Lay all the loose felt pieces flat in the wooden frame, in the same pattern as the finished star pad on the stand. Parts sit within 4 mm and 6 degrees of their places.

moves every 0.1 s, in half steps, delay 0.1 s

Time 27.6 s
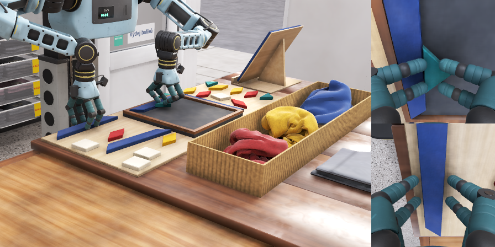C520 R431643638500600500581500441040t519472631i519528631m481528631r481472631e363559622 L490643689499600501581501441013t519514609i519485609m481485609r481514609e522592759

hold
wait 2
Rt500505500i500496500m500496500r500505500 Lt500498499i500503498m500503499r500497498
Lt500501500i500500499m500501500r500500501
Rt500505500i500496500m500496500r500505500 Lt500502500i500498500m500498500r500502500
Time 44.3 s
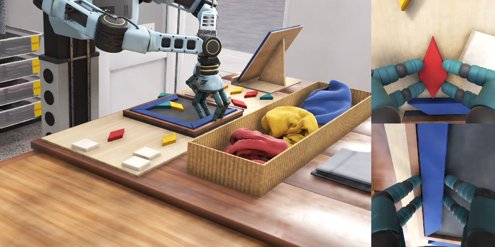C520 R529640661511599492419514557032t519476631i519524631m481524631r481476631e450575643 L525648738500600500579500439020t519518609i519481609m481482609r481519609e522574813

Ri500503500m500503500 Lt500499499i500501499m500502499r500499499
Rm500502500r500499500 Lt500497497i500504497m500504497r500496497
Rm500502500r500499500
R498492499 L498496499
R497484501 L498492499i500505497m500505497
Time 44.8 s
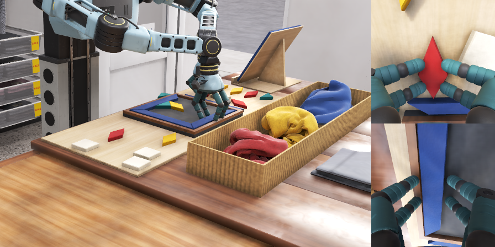C520 R529640661511599492419514557039t519473631i519527631m481527631r481473631e450575643 L525648738500600500579500439018t519517609i519482609m481483609r481517609e522574813

R496474500 L498482499t500496498r500495497
R495466498 L496472498500502500500i500506496m500506496
R490464487 L491462490500506500500
R481464474 L485456478500512500500
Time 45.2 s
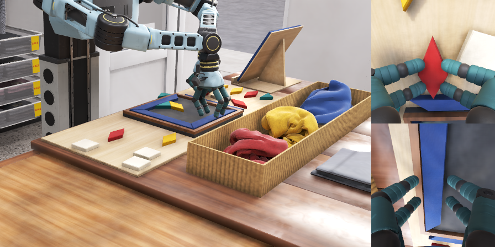C520 R528637661511599492419514557039t519473631i519528631m481528631r481473631e450573642 L525646738500600500579500439018t519517609i519482609m481483609r481517609e522573813

R464470447501500503500 L475448456500524500500
R446476419503500503500 L463446436500536500500e526518440
R426482389504500506500 L452456411500550500500e534526412
R413488370506500507500 L442470394501560498500r500494496
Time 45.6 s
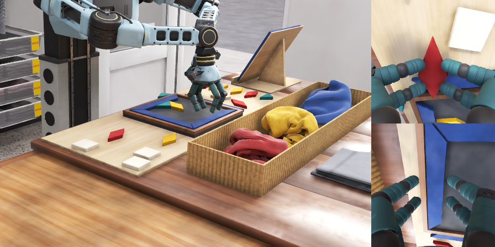C520 R524631653511599492419513557039t519472631i519528631m481528631r481472631e445571635 L521638732500600499571500430018t519517609i519483609m481483609r481517609e524574808

R405494358506500507500 L437484385501564498500
R402498355505500509500 L434490382500566500500t500495497i500507496m500507495r500493496
R400502354505500509500 L434496382500568500500t500494497i500508495m500508495r500492495
R402506355505500509500 L434500382500568500500
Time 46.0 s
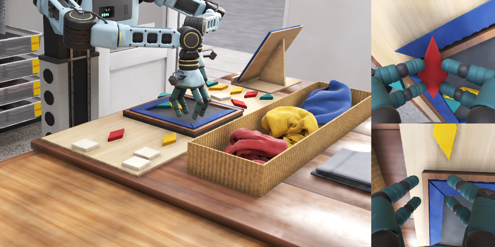C520 R509630630507600495418509557039t519472631i519528631m481528631r481472631e429570622 L512634713500600500541500409018t519517609i519483609m481483609r481517609e529580787

R403512357505500509500 L435504384498566499500
R407514363503500508500 L438508388498564499500
R418518379504500506500 L447514402497556501500
R432522400 L455518419497548501500
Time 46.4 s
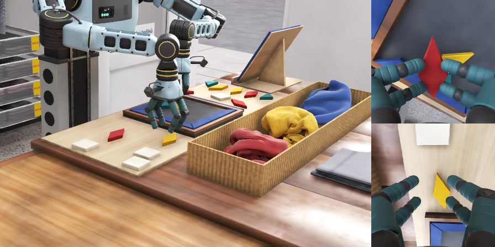C520 R492632605503600499418503557039t519472631i519528631m481528631r481472631e415569617 L501634693500600501502501400018t519517609i519483609m481483609r481517609e528583764

R451526428500500504500 L468526444497534501500
R467528455 L478528464496522500500
R483520479 L490522483
L498512495498504499500
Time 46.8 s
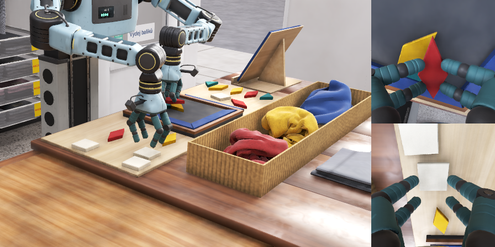C520 R482636591500600500418500557039t519472631i519528631m481528631r481472631e411569616 L494638681500600501478501402018t519517609i519483609m481483609r481517609e523584751

hold
hold
R499498502
hold
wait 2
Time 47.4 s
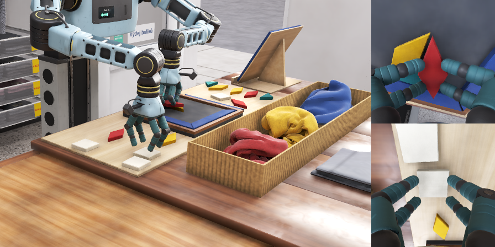C520 R482638589500600500418500557039t519472631i519528631m481528631r481472631e410569616 L494640680500600500477500403018t519517609i519483609m481483609r481517609e523585750

R502496505 L500498504
R503496508
L500500504
R500498504 L500500504
hold
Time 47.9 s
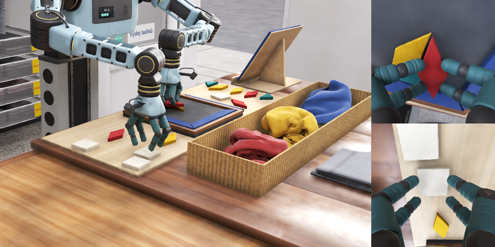C520 R482637590500600500418500557039t519472631i519528631m481528631r481472631e411569616 L494640680500600500477500403018t519517609i519483609m481483609r481517609e523584751

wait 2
Rt500496501i500504501m500503501r500496501
Rt500486503i500514503m500514503r500486503
Rt500474502i500527502m500527502r500473502
Rt500468499i500533499m500533499r500467499
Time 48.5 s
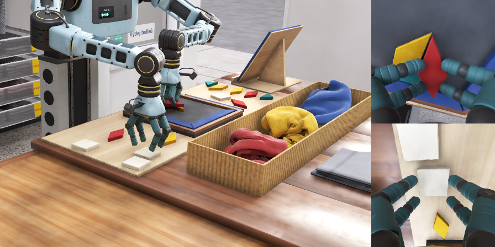C520 R482638590500600500418500557048t519468632i519532632m481531632r481469632e411569616 L494640680500600500477500403018t519517609i519483609m481483609r481517609e523585751

Rt500475497i500527497m500527497r500473497
Ri500516497m500516497r500484497
Rt500495499
hold
